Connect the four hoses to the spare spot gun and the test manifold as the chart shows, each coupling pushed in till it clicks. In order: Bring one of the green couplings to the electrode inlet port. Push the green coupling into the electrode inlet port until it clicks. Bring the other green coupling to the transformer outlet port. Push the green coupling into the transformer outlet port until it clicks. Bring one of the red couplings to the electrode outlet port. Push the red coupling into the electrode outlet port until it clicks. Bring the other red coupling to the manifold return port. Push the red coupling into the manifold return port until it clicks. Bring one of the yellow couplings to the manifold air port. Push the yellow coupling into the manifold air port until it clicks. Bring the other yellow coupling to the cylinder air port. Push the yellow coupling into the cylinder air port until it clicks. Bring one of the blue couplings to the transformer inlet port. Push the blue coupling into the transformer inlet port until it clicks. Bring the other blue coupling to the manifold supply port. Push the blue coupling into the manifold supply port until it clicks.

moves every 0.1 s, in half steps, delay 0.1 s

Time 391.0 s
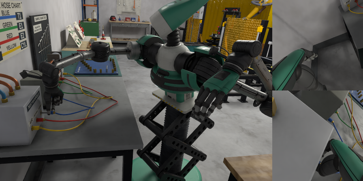C522 R403615457500595469484530594010t517533624i524558626m506558625r490543556l478542551e452554520 L560570393500600500585500552096t515512623i521394624m504394625r487393622l472396602e640577426

hold
hold
hold
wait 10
Rt502531486
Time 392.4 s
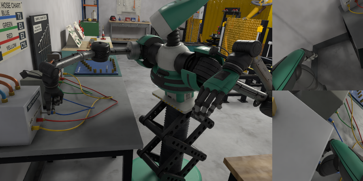C522 R403615457500595469484530594010t516533624i524558625m506558625r490543556l478542551e452554520 L560570393500600500585500552096t515512623i521394624m504394625r487393622l472396602e640577426

hold
hold
hold
hold
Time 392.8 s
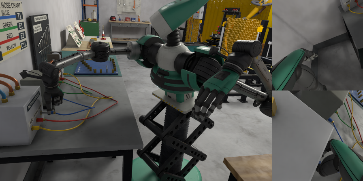C522 R403615457500595469484530594010t515534624i524558625m506559625r490543556l478542551e452554520 L560570393500600500585500552096t515512623i521394624m504394625r487393622l472396602e640577426

hold
hold
hold
Rt505531487
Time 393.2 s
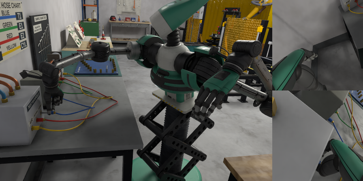C522 R403615457500595469484530594010t514534624i524557625m506559625r490543556l478542551e452554520 L560570393500600500585500552096t515512623i521394624m504394625r487393622l472396602e640577426

hold
R501498501
hold
R500498503
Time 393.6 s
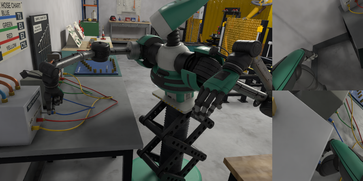C522 R403615457500595469484530594010t514533624i524557625m506559625r490543556l478542551e452554520 L560570393500600500585500552096t515512623i521394624m504394625r487393622l472396602e640577426

R498500504
R497498503
R496498501
hold
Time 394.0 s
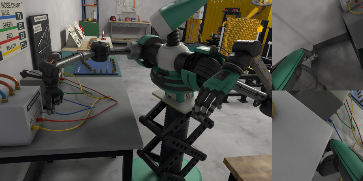C522 R403615458500595469484530594010t514533624i524557625m506559625r490543556l478542551e452554520 L560570393500600500585500552096t515512623i521394624m504394625r487393622l472396602e640577426

R494500500
R493500498
R500500500
hold
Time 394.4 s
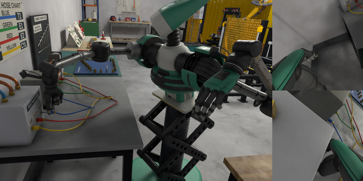C522 R403615458500595469484530594010t514533624i524557625m506559625r490543556l478542551e452554520 L560570393500600500585500552096t515512623i521394624m504394625r487393622l472396602e640577426

Rt507531487
hold
hold
hold
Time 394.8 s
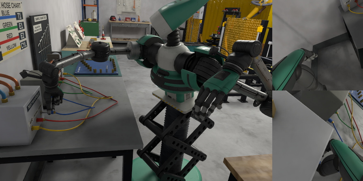C522 R403615458500595469484530594010t514533625i524557625m506559625r490543556l478542551e452554520 L560570393500600500585500552096t515512623i521394624m504394625r487393622l472396602e640577426

hold
R501500501
R504500502
hold
hold
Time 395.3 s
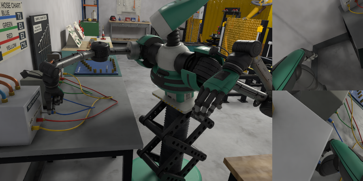C522 R403615458500595469484530594010t515533625i524557625m507559625r490543556l478542551e452554521 L559570393500600500585500552096t515512623i521394624m504394625r487393622l472396602e640577426

R500500500
hold
hold
hold
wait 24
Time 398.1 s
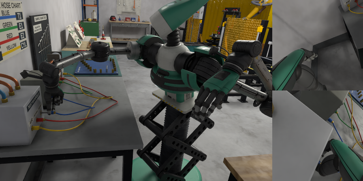C522 R403615458500595469484530594010t516533625i524557625m507559625r490543556l478542551e452554521 L560570393500600500585500552096t515512623i521394624m504394625r487393622l472396602e640577426

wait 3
Rt504531486i497485494m499485492
hold
R500500500500502500500
R500500500500508500500
R503500500500512500500
R503500500
hold
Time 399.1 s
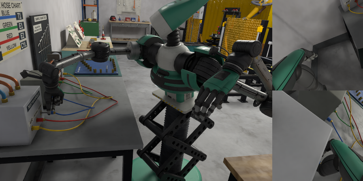C522 R403615458498595469489530595010t516533625i524558625m508559625r490543556l478542551e452555520 L560570393500600500585500552096t515512623i521394624m504394625r487393622l472396602e640577426

hold
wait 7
R499500501
hold
R497500500
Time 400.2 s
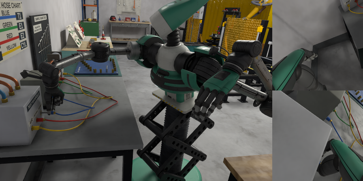C522 R403615458498595469489530595010t516533625i524558625m508559625r490543556l478542551e452555520 L560570393500600500585500552096t515512623i521394624m504394625r487393622l472396602e640577426

R494500500m497484492
R494500500
R494500500
R494500500m501487493
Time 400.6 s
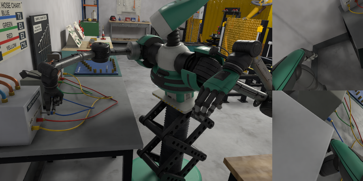C522 R402615458498595469489530595010t515533625i523557625m504558625r490543556l478542551e452555519 L560570393500600500585500552096t515512623i521394624m504394625r487393622l472396602e640577426

R494498500
R496498501
R496498501m500485493
hold
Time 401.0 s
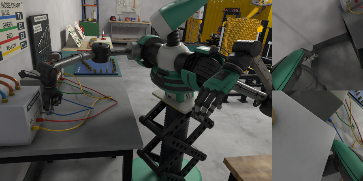C522 R401615458498595469489530595010t515533624i523557625m506559625r490543556l478542551e453555518 L560570393500600500585500552096t515512623i521394624m504394625r487393622l472396602e640577426

R496500498
R496500498m498484492
R494500500
R492500499
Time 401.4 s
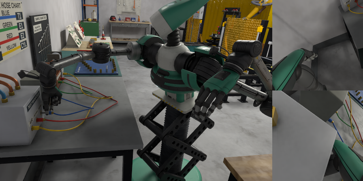C522 R401615458498595469489530595010t515533624i523557625m506559625r490543556l478542551e454555517 L560570393500600500585500552096t515512623i521394624m504394625r487393622l472396602e640577426

R500500500
hold
hold
hold
